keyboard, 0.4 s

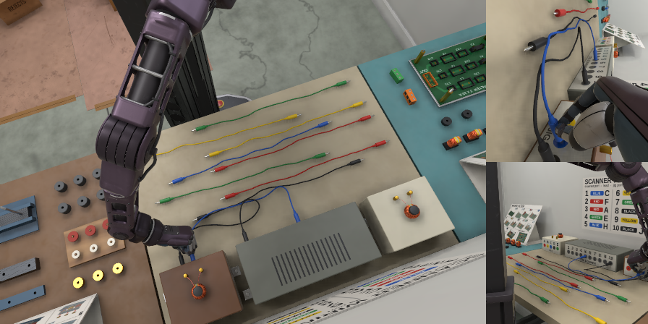R -185 919 98, 25 79 -56, 92 0 40, 0, tips 13 37 102, 14 45 105, 6 37 53, -9 36 47, -19 35 42. Base. Camera 965, -5 93 36, 100 5 0

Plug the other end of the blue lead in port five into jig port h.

> thumb 0 -9 6 index -2 9 7 middle 0 0 1 ring 0 0 1 little 0 -1 1
